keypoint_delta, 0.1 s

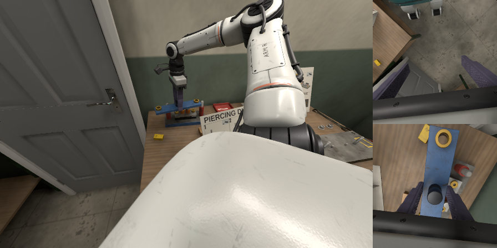R -43 357 570, 0 100 0, -35 0 94, 56. L -295 24 -11, 0 100 0, -47 0 -89, 128. Base. Head -62 40. Camera 514, 0 65 76, 100 0 0

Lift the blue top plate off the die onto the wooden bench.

R500524463506500512496501485 L501499498500501501500501501 B500500500 E501500
